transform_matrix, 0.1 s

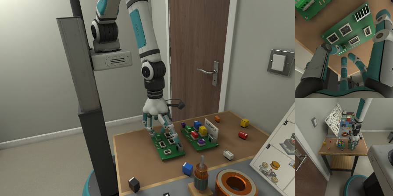R 156 -438 56, -3 -7 -100, -100 2 3, 24, tips 0 -20 146, 104 -34 136, 11 16 146, -12 17 146, -102 -33 138. Base. Camera -44 -975 458, 27 87 -40, 94 -33 -8
matrix: -0.015 -1.000 -0.026 0.156 -0.997 0.017 -0.073 -0.438 0.074 0.025 -0.997 0.056; gripper: 0.024; thumb: 0.000 -0.020 0.146; index: 0.104 -0.034 0.136; middle: 0.011 0.016 0.146; ring: -0.012 0.017 0.146; little: -0.102 -0.033 0.138
base: 0.000 0.000 0.000

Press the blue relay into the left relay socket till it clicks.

matrix: 0.208 -0.978 -0.008 0.158 -0.976 -0.207 -0.063 -0.459 0.060 0.021 -0.998 0.065; gripper: 0.043; thumb: 0.000 -0.031 0.146; index: 0.112 -0.036 0.130; middle: 0.018 0.025 0.146; ring: -0.018 0.025 0.146; little: -0.111 -0.036 0.131
